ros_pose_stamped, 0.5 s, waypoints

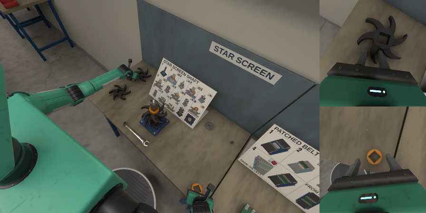R 329 -380 66, 49 13 -86, 25 -97 -1, 80. L 784 410 23, 57 11 -81, 19 -98 0, 34. Base. Camera 147 -255 956, 46 30 -83, 57 -82 2
right_pose: {position: {x: 0.3285, y: -0.3802, z: 0.0656}, orientation: {x: -0.956, y: -0.121, z: -0.263, w: 0.037}}
right_gripper: {position: 0.0798}
left_pose: {position: {x: 0.7844, y: 0.4101, z: 0.0229}, orientation: {x: -0.948, y: -0.090, z: -0.304, w: 0.027}}
left_gripper: {position: 0.0341}
base: {forward: 0.0000, left: 0.0000, turn_left: 0.000}

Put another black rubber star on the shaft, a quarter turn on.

right_pose: {position: {x: 0.3285, y: -0.3802, z: 0.0658}, orientation: {x: -0.956, y: -0.125, z: -0.262, w: 0.035}}
left_pose: {position: {x: 0.7843, y: 0.4099, z: 0.0178}, orientation: {x: -0.948, y: -0.085, z: -0.304, w: 0.025}}
left_gripper: {position: 0.0001}
base: {forward: -0.0003, left: 0.0002, turn_left: 0.000}
